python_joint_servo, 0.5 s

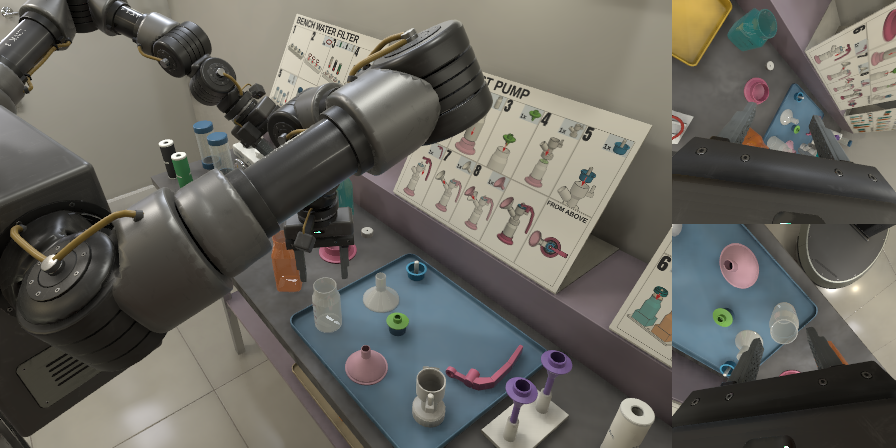R joints 111 22 -118 124 -63 5 144, 431 -165 135, 0 0 -100, -70 71 0, 61. L joints 115 28 -121 112 -28 -6 9, 575 53 233, 38 -55 -75, 12 -77 63, 75. Torso joints 771. Base. Camera -8 -644 710, 57 57 -59, 68 -74 -6
right.servo_j([1.939, 0.381, -2.064, 2.163, -1.100, 0.095, 2.509])
right.gripper.move(0.061)
left.servo_j([2.000, 0.483, -2.104, 1.956, -0.485, -0.111, 0.152])
left.gripper.move(0.075)
torso.move(0.771)
base.move(0.000, 0.000, 0.000)

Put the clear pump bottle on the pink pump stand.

left.servo_j([1.968, 0.488, -2.148, 1.982, -0.348, -0.206, -0.260])
